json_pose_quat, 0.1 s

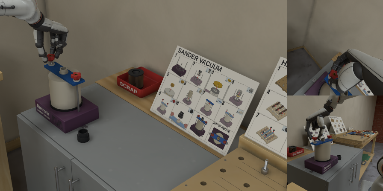R 518 -86 247, 0 0 -100, 100 9 -1, 32, tips 22 39 176, 33 91 178, 9 92 178, -14 60 80, -31 60 72. Base. Camera -686 -1413 1114, 70 50 -51, 59 -81 1
{"arm": {"position": [0.518, -0.086, 0.247], "rotation": [0.001, -0.674, -0.739, 0.002], "gripper": 0.032, "thumb": [0.022, 0.039, 0.176], "index": [0.033, 0.091, 0.178], "middle": [0.009, 0.092, 0.178], "ring": [-0.014, 0.060, 0.080], "little": [-0.031, 0.060, 0.072]}, "base": [0.000, 0.000, 0.000]}

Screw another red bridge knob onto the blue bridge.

{"arm": {"position": [0.517, -0.086, 0.246], "rotation": [0.002, -0.674, -0.739, 0.003], "gripper": 0.017, "thumb": [0.023, 0.051, 0.174], "index": [0.033, 0.086, 0.177], "middle": [0.009, 0.086, 0.176], "ring": [-0.015, 0.060, 0.080], "little": [-0.030, 0.059, 0.072]}}
